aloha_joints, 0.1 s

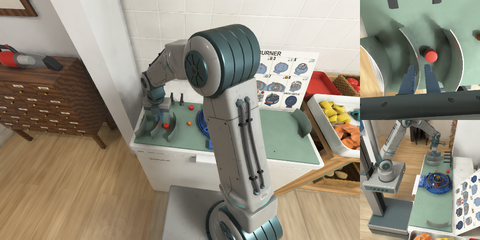R joints -34 29 6 104 -4 48 44, 448 315 88, 0 0 -100, -2 -100 0, 16. Torso joints 506. Base. Camera -1 160 661, 62 8 -78, 13 -99 0
[-0.600, 0.507, 0.107, 1.810, -0.071, 0.831, 0.762, 0.15, 0.506, 0.000, 0.000, 0.000]

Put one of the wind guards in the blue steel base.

[-0.605, 0.542, 0.103, 1.824, -0.077, 0.780, 0.767, 0.15, 0.506, 0.000, 0.000, 0.000]
